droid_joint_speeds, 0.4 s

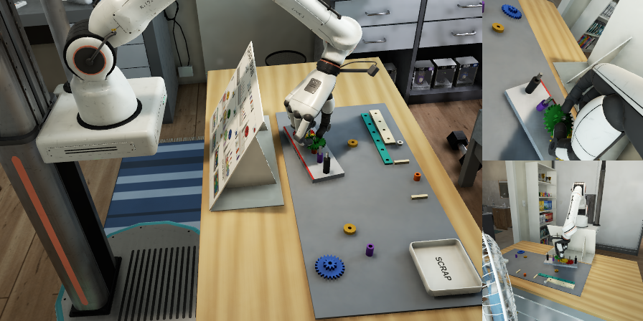R joints -9 52 81 -49 96 127, 600 -11 60, 0 0 -100, -75 -67 0, 11, tips 24 43 154, 25 87 156, 9 64 89, -14 60 80, -31 59 72. Torso joints 586. Base. Camera 427 -1044 842, -2 78 -63, 100 -3 -7

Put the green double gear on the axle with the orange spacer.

[0.00, 0.04, -0.02, 0.01, -0.03, 0.02, 1.00, 0.000, 0.000, 0.000, 0.000, 0.000, 0.000, 0.000, 0.000, 0.000, 0.000, 0.000, 0.000, 0.000, 0.000, 0.000, 0.000, 0.000, 0.000, 0.000]
